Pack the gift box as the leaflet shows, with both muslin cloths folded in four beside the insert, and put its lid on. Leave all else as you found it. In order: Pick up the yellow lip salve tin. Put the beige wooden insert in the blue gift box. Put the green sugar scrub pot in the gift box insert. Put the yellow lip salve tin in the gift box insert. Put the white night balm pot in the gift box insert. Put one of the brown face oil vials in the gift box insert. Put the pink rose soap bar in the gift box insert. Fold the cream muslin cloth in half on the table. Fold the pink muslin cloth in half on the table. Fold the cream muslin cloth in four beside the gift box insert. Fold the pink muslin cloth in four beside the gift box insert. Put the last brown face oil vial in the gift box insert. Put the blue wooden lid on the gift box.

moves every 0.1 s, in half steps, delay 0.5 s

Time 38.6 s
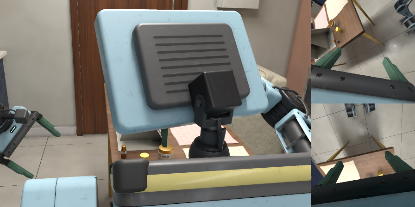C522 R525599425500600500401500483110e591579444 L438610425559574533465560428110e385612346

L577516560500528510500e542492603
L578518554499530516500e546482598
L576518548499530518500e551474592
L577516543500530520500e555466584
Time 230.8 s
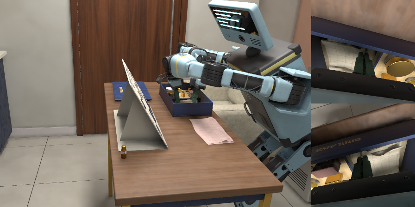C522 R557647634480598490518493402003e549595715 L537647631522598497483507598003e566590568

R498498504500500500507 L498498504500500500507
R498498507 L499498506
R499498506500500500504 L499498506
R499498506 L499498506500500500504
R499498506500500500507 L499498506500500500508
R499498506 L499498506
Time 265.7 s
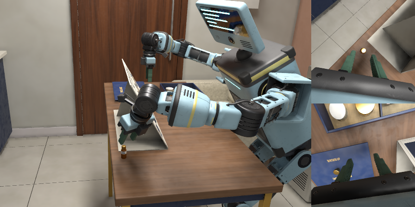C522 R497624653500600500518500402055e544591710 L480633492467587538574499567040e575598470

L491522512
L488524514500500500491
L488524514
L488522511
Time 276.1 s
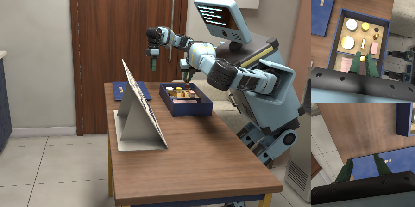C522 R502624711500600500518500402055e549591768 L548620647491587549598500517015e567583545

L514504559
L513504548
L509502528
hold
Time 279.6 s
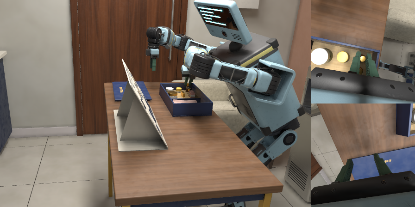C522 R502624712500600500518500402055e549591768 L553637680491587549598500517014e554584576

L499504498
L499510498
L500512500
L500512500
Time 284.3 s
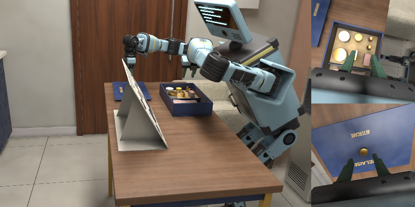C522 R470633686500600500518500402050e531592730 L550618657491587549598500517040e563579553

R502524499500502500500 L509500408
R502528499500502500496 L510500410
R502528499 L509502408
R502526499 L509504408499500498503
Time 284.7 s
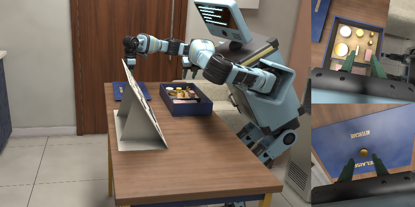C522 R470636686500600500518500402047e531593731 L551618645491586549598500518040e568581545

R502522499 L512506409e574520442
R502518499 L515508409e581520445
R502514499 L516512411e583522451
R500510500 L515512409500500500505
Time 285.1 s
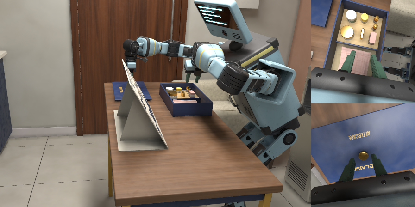C522 R470642686500600500517500401043e531596732 L553618625491586550598500518040e581586528

R500510500 L513512410
R500512500 L514514412
R500510500 L513512423
R500508500 L511508437
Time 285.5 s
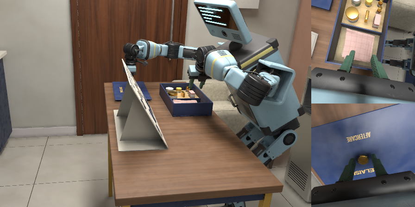C522 R471646685500600500517500402043e531599732 L556620605491586550598500518047e599591516

R500506500 L507504465
L503502490499500498505
hold
hold
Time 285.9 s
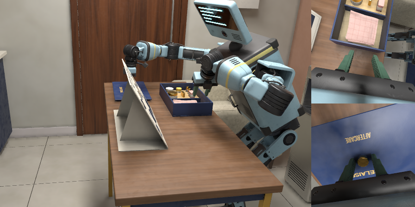C522 R471648685500600500517500401043e531599733 L559623587491586550598500518048e616597509

L499500498498500501497
hold
L500500500500500500500
hold
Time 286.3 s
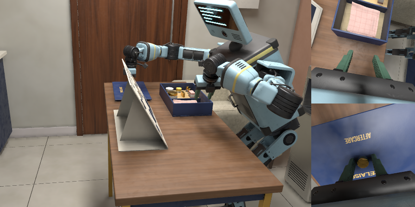C522 R470648685500600500517500401043e531600733 L560623585492586549598499518053e620597509

hold
R500500500500500500487
hold
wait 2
R500500500500500500470
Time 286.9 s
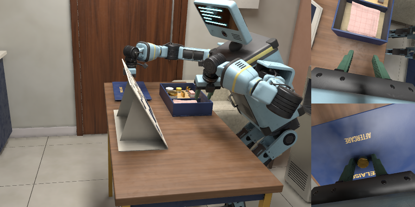C522 R471648685500600500517500401043e531600733 L560623584491587549598500518050e620597509

hold
hold
hold
hold
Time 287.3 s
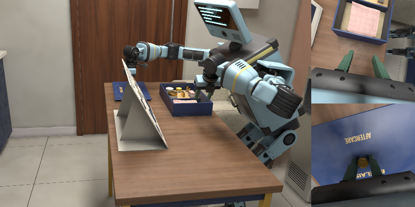C522 R471648685500600500517500401030e531600733 L560623584491587549598500518050e620597509

hold
R500496500
R500492500
R500486500
R500482500
R502476499
R503468500
R503464500
R504464499e503476500
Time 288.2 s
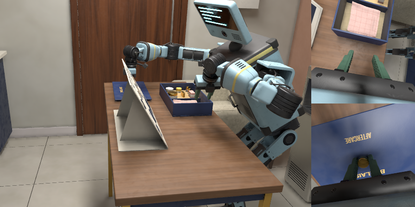C522 R470648685500600500517500401028e531599733 L560623585491587549598500518050e620597509

R507462500
R510456500
R514454499
R514452499
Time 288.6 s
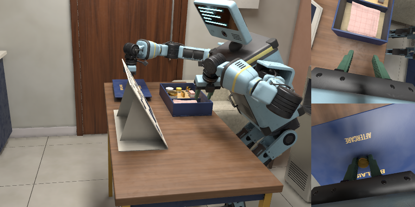C522 R471641685500600500517500401028e531597733 L560623584491587549598500518050e620597509

R516452501
R514456502
R510472500
hold
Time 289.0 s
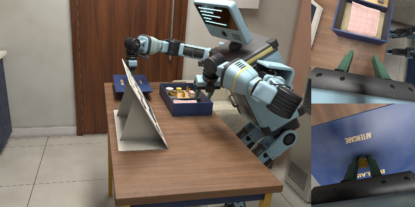C522 R473634685500600500517500401028e532592733 L560623585491587549598500518050e620597509

hold
hold
R517498500
R539498499
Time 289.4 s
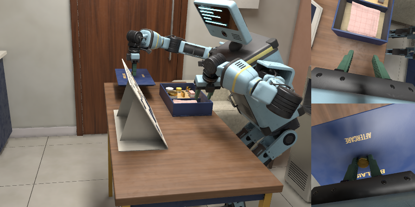C522 R476625686500600500517500401028e533588734 L560623585491587549598500518050e620597509

R558498497
R568498494
R572498494
R572498494
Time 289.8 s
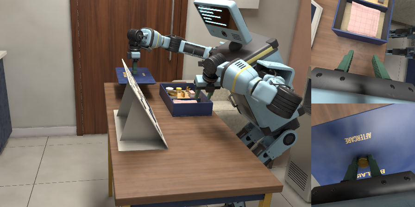C522 R477625685500600500517500402028e533588735 L560623584491587549598500518050e620597509

R572496494
R574496492e512496526
R572498494499498498500e513492525
R571498492 Le502496499
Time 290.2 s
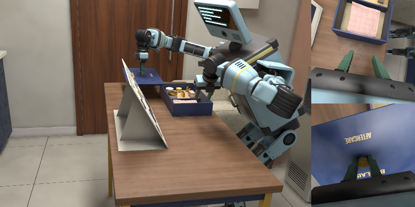C522 R491625684500600500517500401028e535589744 L560623585491587549598500518050e620597509

R568496487e506498511
R563494481
R559504476502498499500
R553496468
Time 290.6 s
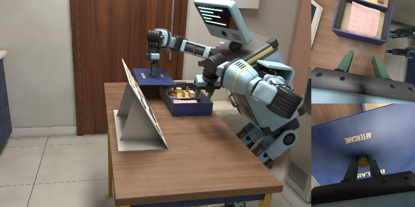C522 R508625683500600500518500402028e538589751 L560624584492587549598500518050e620598509

R549498461
R542498459
R537498455
R534498452
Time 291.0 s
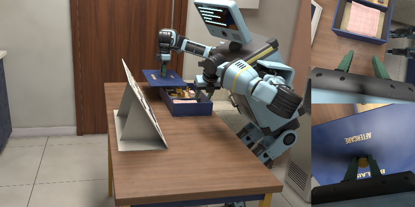C522 R522625678500600500518500402028e539588752 L560623585491587549598500518050e620597509

R533498448e487486455
R531498445e487484450
R530500443e488486447
R530502443
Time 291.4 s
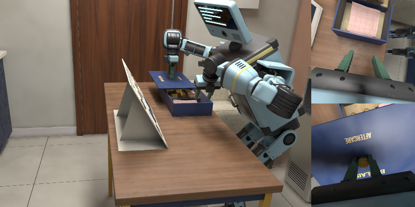C522 R531625669500600500518500402028e536587745 L560623585491587549598500518050e620597509

R530502443
R531502445
R527502450
R524504455
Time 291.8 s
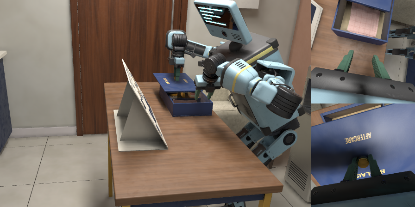C522 R537625657500600500518500402028e533584734 L560623584491587549598500518050e620597509

R515508469
R507508482
R501508492
R501508494
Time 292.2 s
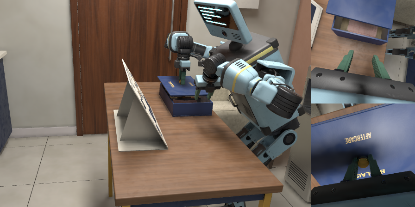C522 R543626646500600500518500402028e532583722 L560623584491587549598500518050e620597509

hold
hold
hold
R502498499
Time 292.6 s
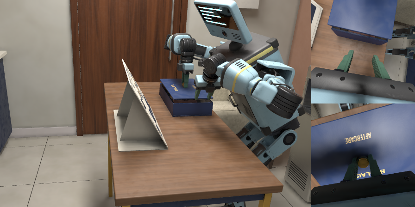C522 R545628642500600500518500402028e531584717 L560623585491587549598500518050e620597509

R503500500
R503502500
R501502502
hold
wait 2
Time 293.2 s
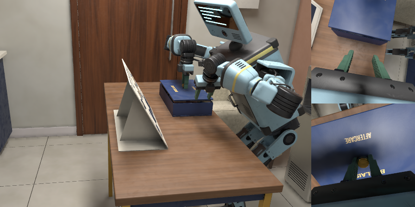C522 R545629641500600500519500402028e531585716 L560623584491587549598500518050e620597509

R502498499500502500500
R500500500
R499502498
R499504498
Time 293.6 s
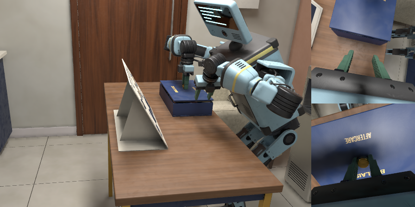C522 R546630641500600500519500402028e531585717 L560623584491587549598500518050e620597509

R500506500
R501506502
hold
hold
hold
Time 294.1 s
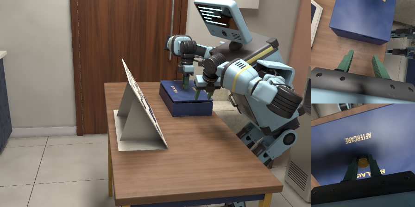C522 R545631641500600500518500402028e531585716 L560623584491587549598500518050e620597509

R499500498
R500504500
R500506500
R500504500
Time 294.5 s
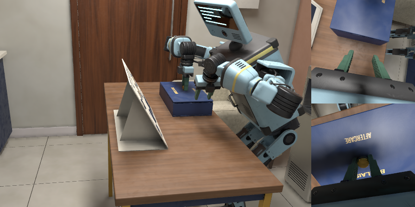C522 R546632641500600500518500402028e531586717 L560623585491587549598500518050e620597509

R500508500
R500510500e500500500
R500512500e500500500
R500514500e500504503
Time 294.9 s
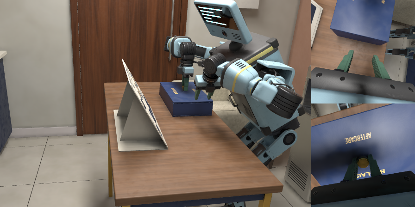C522 R545632641500600500518500402028e531586717 L560623585491587549598500518050e620597509

Le500502500
hold
hold
hold
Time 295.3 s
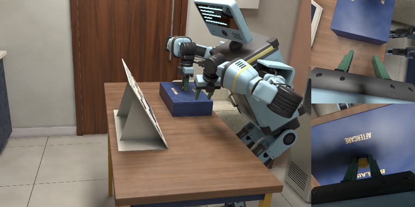C522 R545632641500600500518500402028e531586717 L560623585491587549598500518050e620597509

R500508500
R500502500
R500500500
R500496500
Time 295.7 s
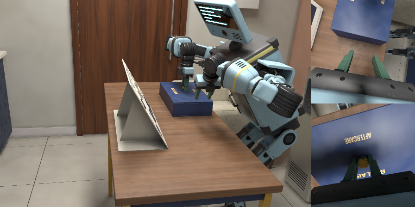C522 R545633641500600500518500402028e531585717 L560623585491587549598500518050e620597509

R500494500
hold
R502494499
hold
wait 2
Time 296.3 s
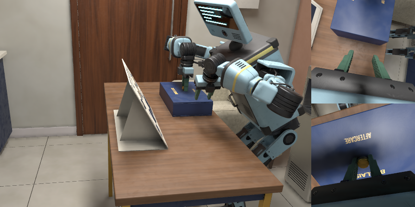C522 R545633641500600500518500402028e531585717 L560623584491587549598500518050e620597509

hold
R501500502500498500500
R501504502
R498506501
R500508500
R501512502
R501516502
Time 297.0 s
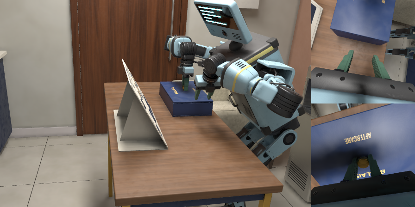C522 R546632641500600500518500402028e531585717 L560623584491587549598500518050e620597509

R500520500
R500522500
hold
R500518500
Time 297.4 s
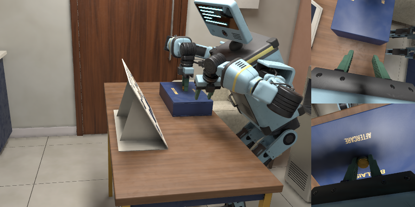C522 R546633641500600500518500402028e531585717 L560623585491587549598500518050e620597509

hold
hold
hold
R500510500
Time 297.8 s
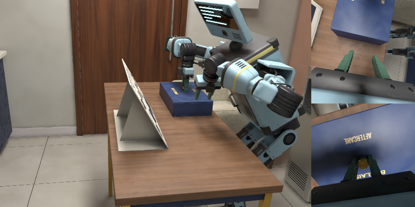C522 R546634641499600500518500402028e531586717 L560623585491587549598500518050e620597509

R500504500
R500500500
R501494502
R500492500
R500490500
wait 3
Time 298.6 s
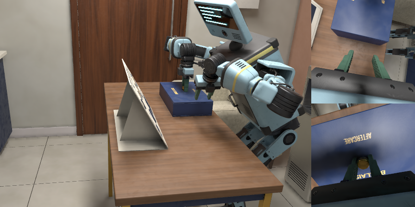C522 R546633642500600500518500402028e531586717 L560623584491587549598500518050e620597509

R500500500
R500504500
R500506500
R499506498
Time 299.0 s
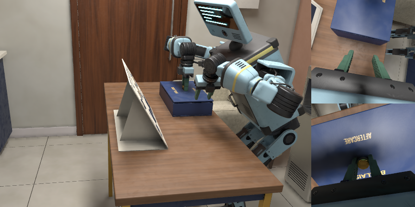C522 R546633642500600500519500402028e531585717 L560623584491587549598500518050e620597509

R502504499
R502506499
R502508499
hold
hold
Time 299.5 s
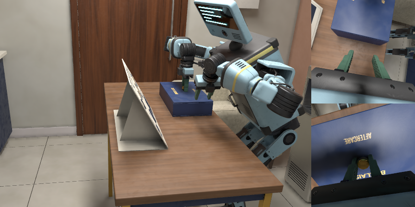C522 R545634642500600500519500402028e531586717 L560623585491587549598500518050e620597509

R500502500
R500500500500500500528
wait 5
R500488500 L500496497500500500504
R500478500 L501490492500500500510
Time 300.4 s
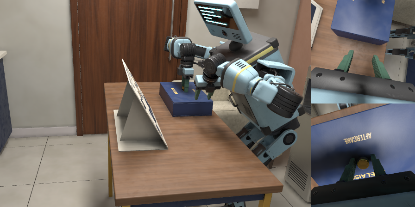C522 R545634641500600500519500402056e531586717 L560623584491587549598500518050e620597509

R500468500 L502484486
R501464502500500500503 L502484483500500500507
R502456503 L503484480
R502450506500500500511 L503482480500500500506
R504444512 L504480482
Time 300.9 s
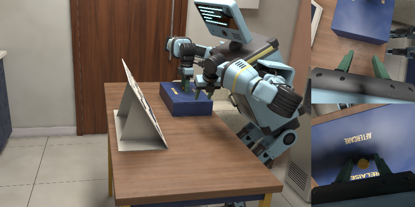C522 R545632641500600500519500402056e531585717 L560623584491587549598500518056e621597509

R504440515500500500509 L502482483500500500506
R505438516e515456514 L502482483
R506438518502502499508e524440519 L502482483500500500507
R505436521e524446519 L504482482
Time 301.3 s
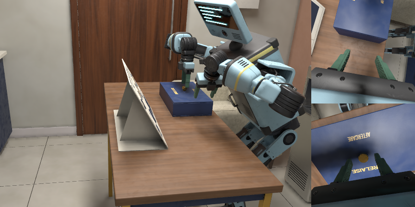C522 R546623642500600500519500402065e532580717 L560619580491587549598500518072e623596508

R505438521500500500506e516462515 L504482482500500500504
R506446518e513474510 L501484484
R505456514e512480506 L500488487
R503474508
